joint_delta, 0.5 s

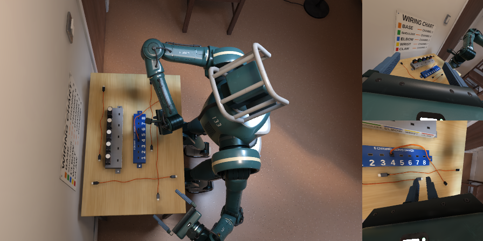R joints 98 6 -108 120 81 -98 -81, 329 -50 125, 28 -37 -88, 17 -89 43, 19. L joints -11 26 63 131 -67 88 -30, 309 349 305, 71 -70 -12, -69 -72 10, 110. Torso joints 333. Base. Camera 422 465 1505, -14 -35 -93, -99 5 13

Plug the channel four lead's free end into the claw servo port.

R470670498494686481166515 L499497499499499501496500 T502 B500500500
